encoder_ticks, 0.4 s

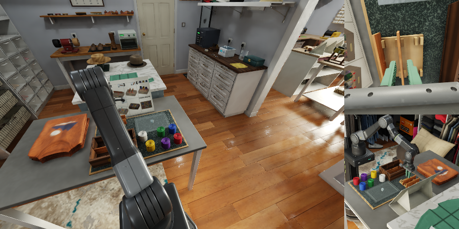R joints -16 59 54 0 66 -73, 709 122 105, 0 0 -100, -100 1 0, 22. Torso joints 472. Base. Camera -87 -28 728, 72 -25 -65, -33 -94 0
1863,2723,2664,2051,2803,1212,22,472,0,0,2048

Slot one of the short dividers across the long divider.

1863,2764,2666,2051,2757,1212,22,472,0,0,2048
